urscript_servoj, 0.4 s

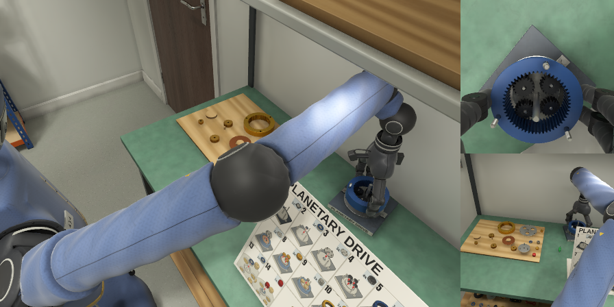R joints 132 26 -142 68 -77 45 67, 919 -401 72, 0 0 -100, 61 80 0, 106, tips 0 -66 177, 15 62 178, -15 62 178. Torso joints 341. Base. Camera 293 -747 844, 34 62 -71, 87 -49 -2
servoj([2.3028, 0.4546, -2.4869, 1.1864, -1.3414, 0.7799, 1.1699])
rq_move(78)
set_thumb([0.000, -0.066, 0.177])
set_index([0.015, 0.062, 0.178])
set_middle([-0.015, 0.062, 0.178])
set_torso([0.341])
set_base([0.000, 0.000, 0.0000])

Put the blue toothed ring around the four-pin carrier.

servoj([2.2889, 0.4634, -2.4832, 1.2005, -1.3208, 0.7653, 1.1897])
rq_move(102)
set_thumb([0.000, -0.040, 0.176])
set_index([0.015, 0.042, 0.178])
set_middle([-0.015, 0.041, 0.178])
set_torso([0.340])
